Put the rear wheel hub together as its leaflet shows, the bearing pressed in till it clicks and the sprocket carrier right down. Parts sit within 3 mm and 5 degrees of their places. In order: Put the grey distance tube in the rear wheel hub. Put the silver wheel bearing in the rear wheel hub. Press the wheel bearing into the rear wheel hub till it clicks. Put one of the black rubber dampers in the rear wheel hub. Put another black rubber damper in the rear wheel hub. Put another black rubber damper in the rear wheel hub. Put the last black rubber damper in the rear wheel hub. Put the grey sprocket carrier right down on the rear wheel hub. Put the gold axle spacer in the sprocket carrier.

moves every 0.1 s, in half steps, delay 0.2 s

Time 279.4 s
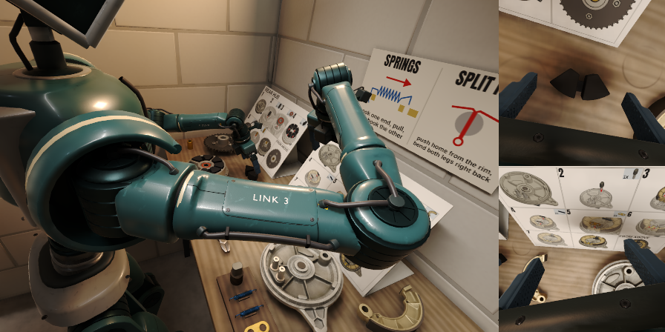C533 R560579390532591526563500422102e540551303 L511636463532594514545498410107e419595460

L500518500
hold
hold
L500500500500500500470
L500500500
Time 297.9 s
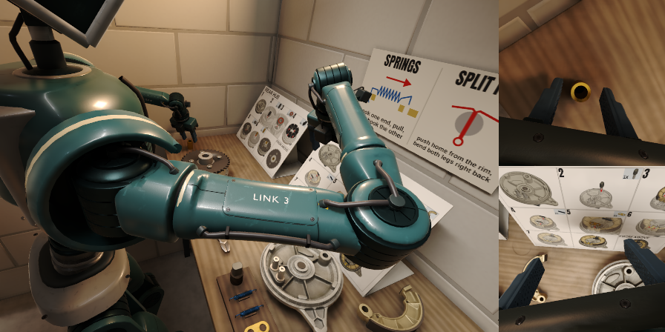C533 R560578390532591526563500422102e540551303 L438638515515594532593498463048e363567472

hold
L500500500500500500465
hold
hold
hold
hold
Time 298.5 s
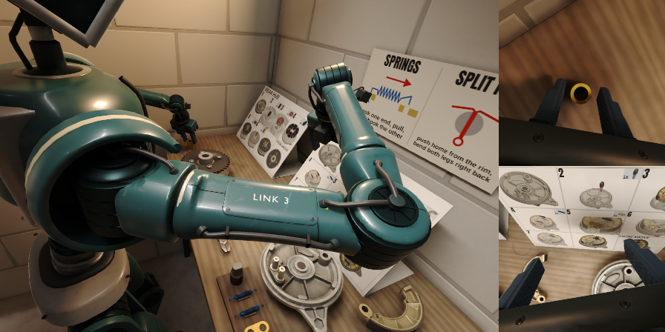C533 R560579390532591526563500422102e540551303 L438640515515594532593498463036e363568472

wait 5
L499500502
hold
hold
hold
L500478500
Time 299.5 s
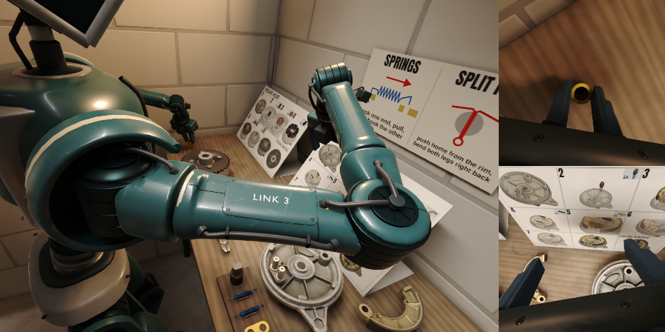C533 R560579390532591526563500422102e540551303 L438640515515594532593498463025e363568472

L500452500
L502422501
L502404497500502500500
L509394484500504500500
L518398464499506502500
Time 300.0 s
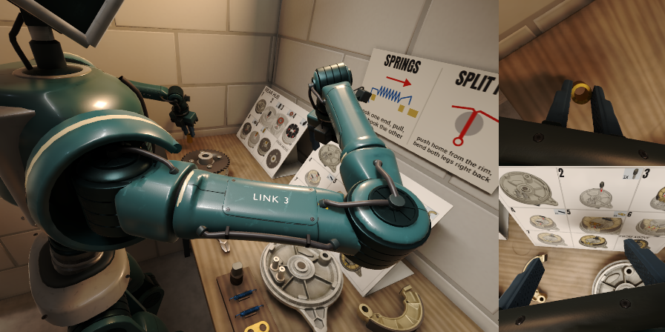C533 R560579390532591526563500422102e540551303 L438629515515594532593498462025e361565472

L532422434499510502500
L546452410500512500500
L551480396500512500500
L552494392500512500500
L552500392500514500500e547520513
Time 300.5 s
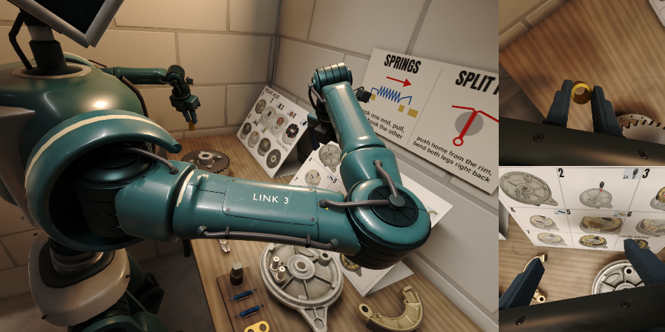C533 R560579390532591526563500422102e540551303 L446609500517593531589498455025e362562473

L553502390500514500500e558522514
L552500392499512502500e571526514
L552502392499512502500
L546502403500512500500
L539504417498510499500
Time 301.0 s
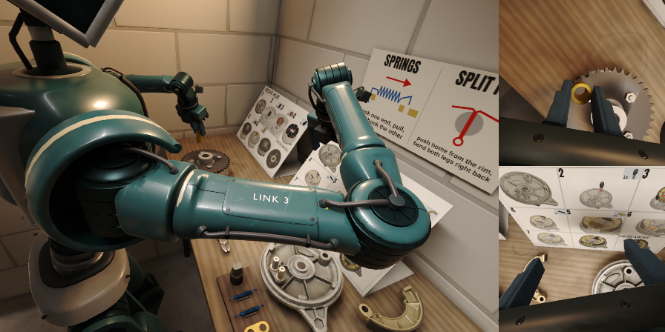C533 R560578390532591526563500422102e540551303 L459608471520594529584499445025e376568476

L525512444498506499500
L514520470500504500500
L505516489
hold
hold
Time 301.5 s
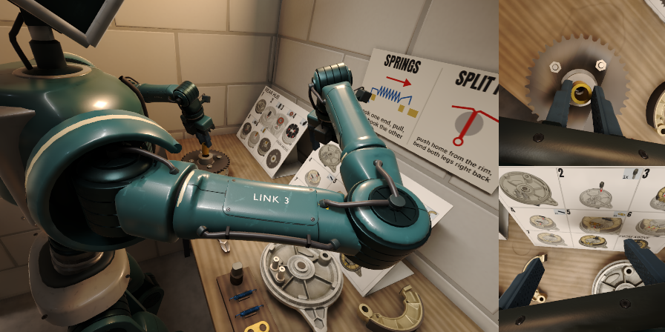C533 R560579390532591526563500422102e540551303 L467611456522594528580499440025e391574476

L500500500
L500500500497500500500
L498502499490500507500
L498502499481500513500
L501504498480500515500
L503506502485500511500
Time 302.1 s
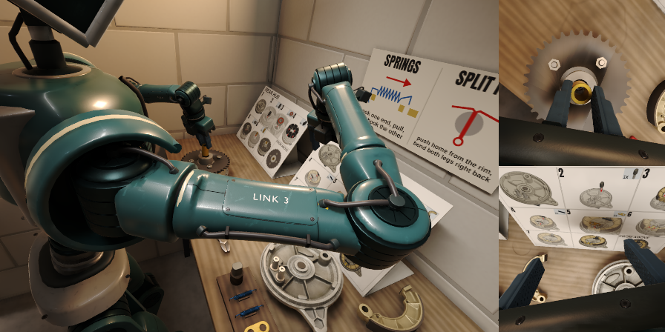C533 R560578390532591526563500422102e540551303 L466612456519596523580499440025e391575476

L504506505
L504504505
L502502504
L502502501504500498500
L500502500509500494500
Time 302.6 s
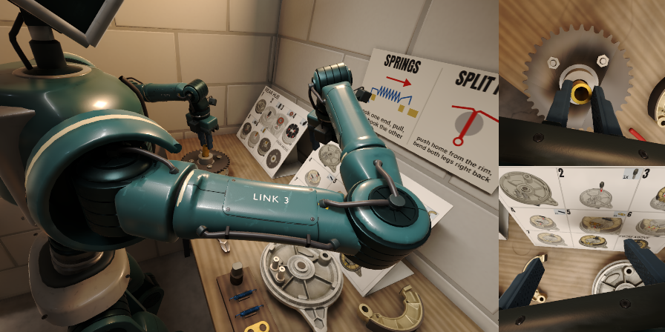C533 R560579390532591526563500422102e540551303 L467613456513598514580498440025e393575476

L498504496514500490500
L495504494516500487500
L495504494516500487500
L496502495510500493500
hold
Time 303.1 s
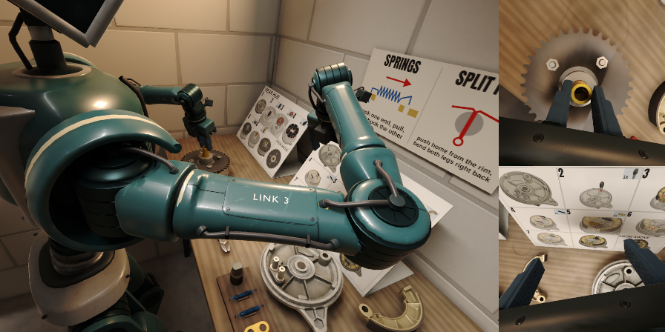C533 R560579390532591526563500422102e540551303 L467614456520595524580498440025e391575476

hold
hold
hold
L498500499
hold
L497500498
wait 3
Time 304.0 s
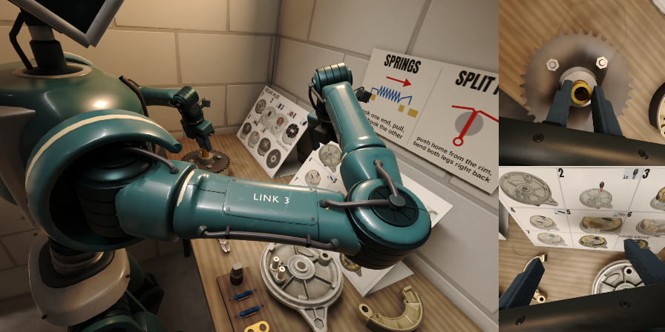C533 R560579390532591526563500422102e540551303 L466614455523594527580498440025e390576476

L500508497
L498514496
L497518498
L497518498
L497516498
L500514497
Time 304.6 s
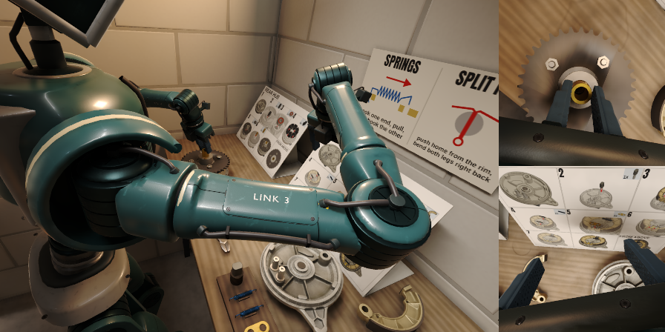C533 R560579390532591526563500422102e540551303 L466617455523593527580498440025e390577475

L500512497
L500508497
L497504498
hold
hold
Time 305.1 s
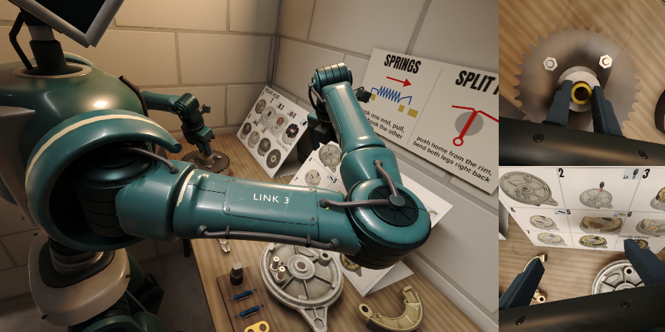C533 R560579390532591526563500422102e540551303 L466620455522594527580499440025e390578475

L500500500500500500500
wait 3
L500500500500500500514
L500500500500500500512
hold
hold
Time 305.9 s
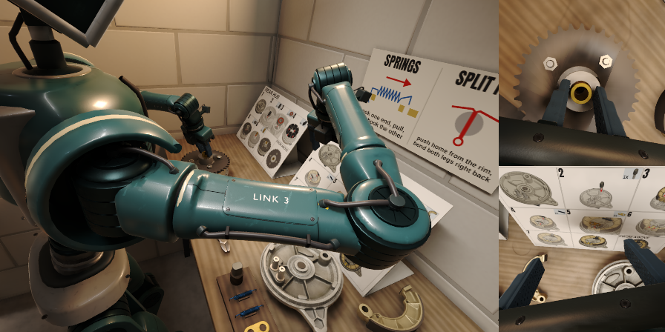C533 R560579390532591526563500422102e540551303 L466620455523593527580498440035e389578475

L500492500
L500474497
L500450497
L500426500500502500500
L507412507500504500507
L522404525501510498500
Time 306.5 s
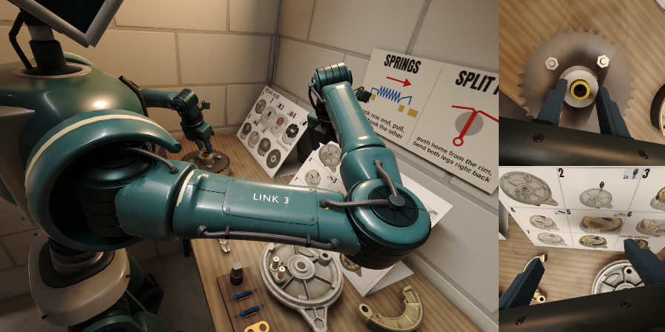C533 R560579390532591526563500422102e540551303 L466615455523593527580498440037e390576476

L541418546504514498517
L559446566504520498500
L567474574505522496513
L566490573503520495500
L557498565503518495506
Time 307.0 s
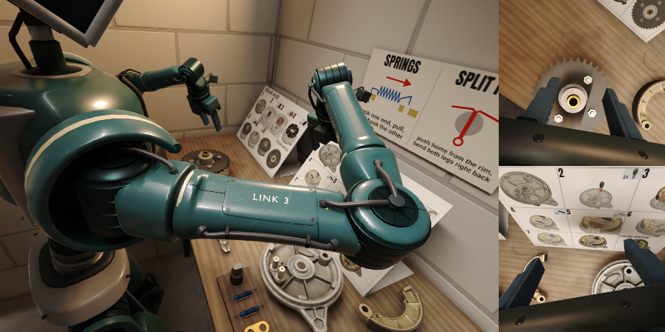C533 R560578390532591526563500422102e540551303 L474594464527593526573498432055e396568478

L545500551503514495500
L530502534504510498500
L516502516
hold
L500500500501500498500
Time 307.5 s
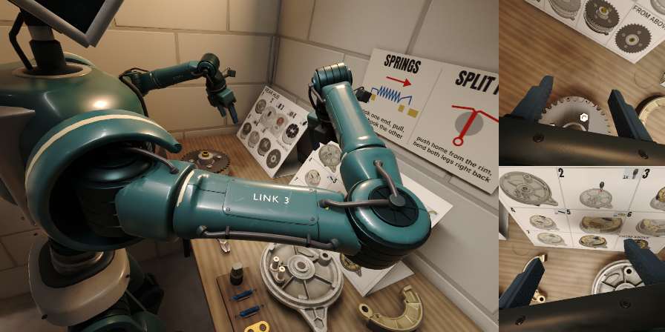C533 R560579390532591526563500422102e540551303 L487593478533591524562498422070e400567478

hold
hold
hold
hold
hold
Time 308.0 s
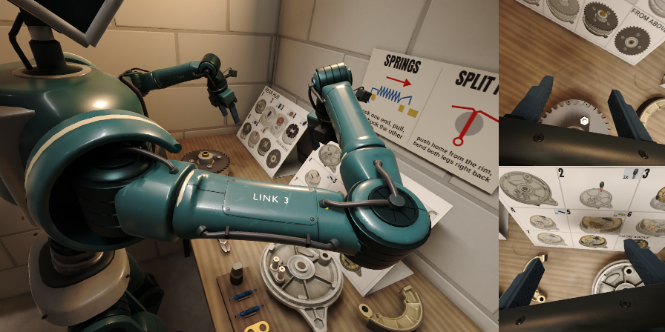C533 R560578390532591526563500422102e540551303 L488593479534591525562499421070e400567478

hold
hold
hold
hold
hold
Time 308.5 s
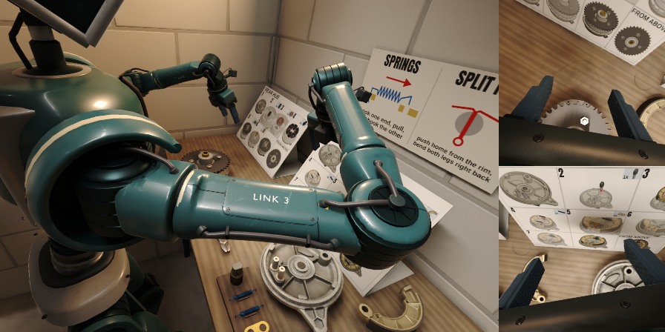C533 R560579390532591526563500422102e540551303 L488593479534591525562499422070e400567478

hold
hold
hold
hold
hold
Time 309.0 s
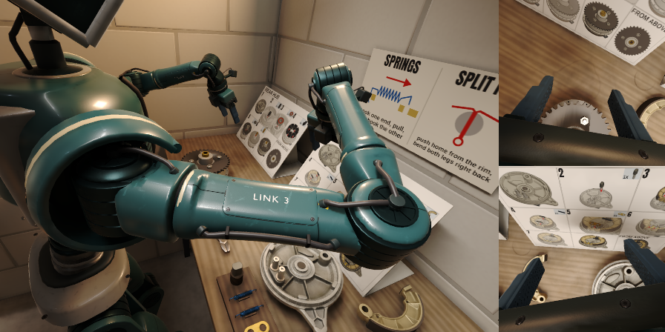C533 R560579390532591526563500422102e540551303 L488593479534591525562499422070e400567478

done
